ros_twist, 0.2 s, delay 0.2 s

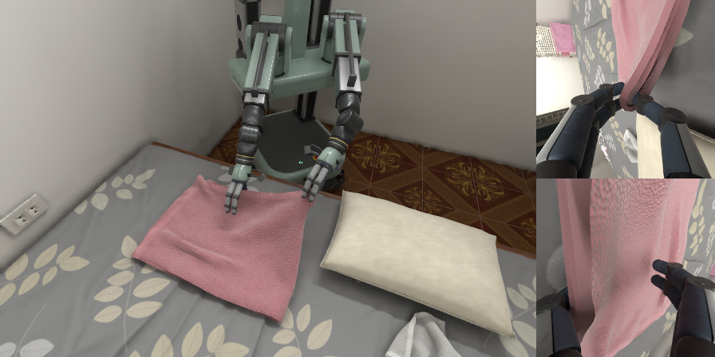R 518 -488 50, 49 -41 -77, 59 -49 64, 78, tips 0 -51 145, 12 44 147, -12 44 147. L 661 -301 184, 43 -71 -56, -29 48 -83, 1, tips 0 13 146, 12 -7 148, -12 -4 148. Camera 1068 -612 775, -63 28 -73, 39 92 1

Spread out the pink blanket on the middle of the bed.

right_twist: {linear: {x: -0.089, y: -0.065, z: -0.007}, angular: {x: -0.03, y: -0.01, z: -0.42}}
right_gripper: {position: 0.080}
right_thumb: {thumb_x: 0.000, thumb_y: 0.000, thumb_z: 0.000}
right_index: {index_x: 0.000, index_y: 0.000, index_z: 0.000}
right_middle: {middle_x: 0.000, middle_y: 0.000, middle_z: 0.000}
left_twist: {linear: {x: 0.000, y: 0.000, z: 0.000}, angular: {x: 0.00, y: 0.00, z: 0.00}}
left_gripper: {position: 0.000}
left_thumb: {thumb_x: 0.000, thumb_y: 0.000, thumb_z: 0.000}
left_index: {index_x: 0.000, index_y: 0.000, index_z: 0.000}
left_middle: {middle_x: 0.000, middle_y: 0.000, middle_z: 0.000}
